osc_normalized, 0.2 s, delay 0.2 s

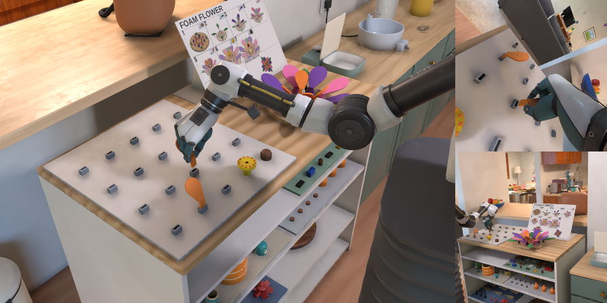R 631 -106 71, 27 -6 -96, 25 97 1, 3, tips 15 35 124, 17 60 125, 7 45 63, -10 42 56, -22 42 51. Base. Camera 136 701 774, 35 -72 -59, -90 -43 -2

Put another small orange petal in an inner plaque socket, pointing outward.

[-0.050, -0.153, 0.075, 0.011, 0.076, -0.138, 1.00, 0.000, 0.000, 0.000, 0.000, 0.000, 0.000, 0.000, 0.000, 0.000, 0.000, 0.000, 0.000, 0.000, 0.000, 0.000, 0.000, 0.000, 0.000]
